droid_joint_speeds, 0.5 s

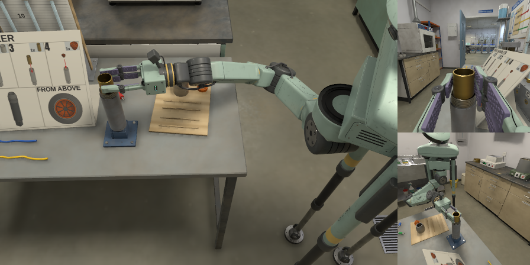R joints 60 66 -70 128 -142 37 37, 802 134 233, 80 59 1, 59 -80 0, 37. Torso joints 594. Base. Camera 327 598 859, 24 -54 -81, -90 -43 1

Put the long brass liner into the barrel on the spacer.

[-0.01, 0.00, 0.00, 0.00, 0.01, 0.01, 0.00, 0.52, 0.000, 0.000, 0.000, 0.000]
